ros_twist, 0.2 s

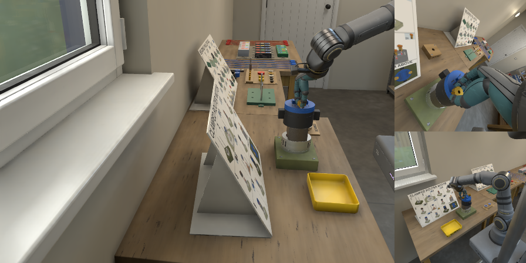R 446 41 205, 0 1 -100, 24 -97 -1, 18, tips 14 23 104, 18 53 105, 3 54 105. Base. Camera 572 1120 575, 16 -90 -40, -99 -17 -1

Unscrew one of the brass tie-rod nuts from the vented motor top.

twist: {linear: {x: -0.007, y: 0.002, z: 0.000}, angular: {x: -0.01, y: -0.03, z: 2.11}}
gripper: {position: 0.002}
thumb: {thumb_x: -0.003, thumb_y: 0.016, thumb_z: -0.005}
index: {index_x: -0.004, index_y: -0.015, index_z: -0.006}
middle: {middle_x: 0.001, middle_y: -0.009, middle_z: -0.001}
cmd_vel: {linear: {x: 0.000, y: 0.000}, angular: {z: 0.00}}
